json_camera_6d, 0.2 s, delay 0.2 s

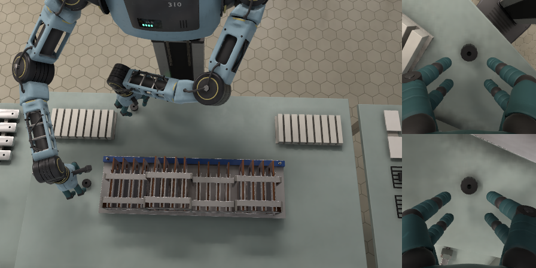R -434 168 1188, 1 31 95, 31 90 -29, 49, tips 19 -32 131, 19 32 131, -19 32 131, -19 -32 131. L -249 -107 1276, 1 31 95, 78 -59 19, 48, tips 19 32 131, 19 -32 131, -19 -32 131, -19 32 131. Base. Camera 1243, -1 -31 -95
{"right": {"position": [-0.434, 0.168, 1.188], "rotation": [0.950, -0.300, 0.090, 0.313, 0.903, -0.293], "gripper": 0.049, "thumb": [0.019, -0.032, 0.131], "index": [0.019, 0.032, 0.131], "middle": [-0.019, 0.032, 0.131], "ring": [-0.019, -0.032, 0.131]}, "left": {"position": [-0.249, -0.107, 1.276], "rotation": [-0.620, -0.744, 0.249, 0.784, -0.592, 0.185], "gripper": 0.048, "thumb": [0.019, 0.032, 0.131], "index": [0.019, -0.032, 0.131], "middle": [-0.019, -0.032, 0.131], "ring": [-0.019, 0.032, 0.131]}, "base": [0.000, 0.000, 0.000]}

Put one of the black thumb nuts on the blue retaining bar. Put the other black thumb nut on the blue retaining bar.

{"right": {"position": [-0.431, 0.180, 1.224], "rotation": [0.947, -0.307, 0.093, 0.321, 0.899, -0.299], "gripper": 0.049, "thumb": [0.019, -0.033, 0.131], "index": [0.019, 0.033, 0.131], "middle": [-0.019, 0.033, 0.131], "ring": [-0.019, -0.033, 0.131]}, "left": {"position": [-0.248, -0.095, 1.314], "rotation": [-0.620, -0.744, 0.249, 0.784, -0.589, 0.195], "gripper": 0.049, "thumb": [0.019, 0.032, 0.131], "index": [0.019, -0.033, 0.131], "middle": [-0.019, -0.033, 0.131], "ring": [-0.019, 0.032, 0.131]}, "base": [0.000, 0.000, 0.000]}
